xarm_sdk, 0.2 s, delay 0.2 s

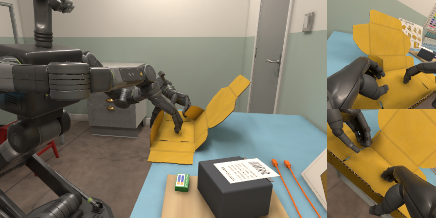R 514 98 25, -16 0 -99, 92 37 -14, 83, tips 15 -3 124, 21 96 125, 4 96 125, -12 97 122, -28 98 106. L 538 234 49, 16 -80 -57, -99 -11 -12, 23, tips 15 -29 124, 21 -66 125, 4 -66 125, -12 -68 122, -28 -70 109. Base. Camera 797 -708 356, -32 90 -29, 94 34 0
right.set_servo_cartesian([513.7, 97.6, 25.0, -171.7, -3.4, 111.2])
right.set_gripper_position(739)
right.move_thumb(15.4, -2.5, 124.3)
right.move_index(21.4, 95.9, 124.9)
right.move_middle(3.9, 96.0, 125.1)
right.move_ring(-12.4, 97.0, 121.8)
right.move_little(-27.7, 97.6, 105.9)
left.set_servo_cartesian([538.4, 234.0, 48.7, -168.1, -54.1, -93.5])
left.set_gripper_position(201)
left.move_thumb(15.2, -28.5, 124.2)
left.move_index(20.9, -66.0, 125.2)
left.move_middle(4.3, -66.5, 125.2)
left.move_ring(-12.5, -67.6, 121.8)
left.move_little(-27.6, -69.6, 109.1)
base.move(0.0, 0.0, 0.0)

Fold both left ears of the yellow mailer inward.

right.set_servo_cartesian([512.9, 96.8, 14.6, -169.9, -3.7, 111.3])
right.set_gripper_position(808)
right.move_thumb(15.6, -2.7, 124.4)
right.move_index(21.5, 95.9, 124.9)
right.move_middle(4.9, 111.3, 124.9)
right.move_ring(-12.3, 97.2, 121.8)
right.move_little(-27.6, 97.7, 106.0)
left.set_servo_cartesian([568.0, 202.3, 48.6, -156.1, -52.0, -89.4])
left.set_gripper_position(235)
left.move_thumb(15.1, -25.7, 124.3)
left.move_index(20.7, -68.0, 125.4)
left.move_middle(4.3, -68.0, 125.3)
left.move_ring(-12.5, -68.5, 121.8)
left.move_little(-27.6, -70.6, 109.1)
